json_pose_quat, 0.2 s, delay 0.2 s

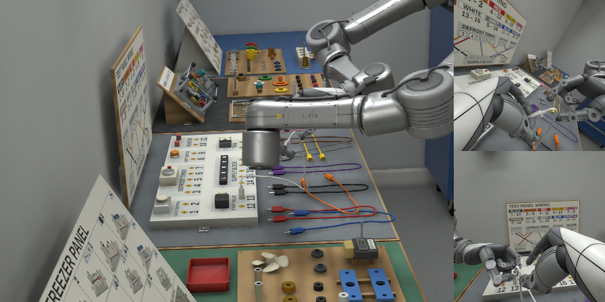R 559 160 168, 53 53 -66, 85 -37 38, 11, tips 15 31 135, 17 70 135, 7 47 80, -11 43 71. L 592 196 129, -61 -63 -48, -71 70 -1, 0, tips 18 -39 122, 20 -59 124, 7 -48 68, -11 -46 60. Base. Camera 665 1831 734, 3 -94 -34, -100 -2 -5
{"right": {"position": [0.559, 0.160, 0.168], "rotation": [0.052, -0.721, -0.559, -0.406], "gripper": 0.011, "thumb": [0.015, 0.031, 0.135], "index": [0.017, 0.070, 0.135], "middle": [0.007, 0.047, 0.080], "ring": [-0.011, 0.043, 0.071]}, "left": {"position": [0.592, 0.196, 0.129], "rotation": [0.471, 0.330, -0.793, 0.201], "gripper": 0.000, "thumb": [0.018, -0.039, 0.122], "index": [0.020, -0.059, 0.124], "middle": [0.007, -0.048, 0.068], "ring": [-0.011, -0.046, 0.060]}, "base": [0.000, 0.000, 0.000]}

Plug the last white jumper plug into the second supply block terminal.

{"right": {"position": [0.559, 0.161, 0.168], "thumb": [0.016, 0.031, 0.134], "index": [0.016, 0.070, 0.135], "middle": [0.006, 0.047, 0.080]}, "left": {"position": [0.591, 0.196, 0.129], "thumb": [0.020, -0.058, 0.114], "index": [0.023, -0.040, 0.111], "middle": [0.007, -0.048, 0.069]}}
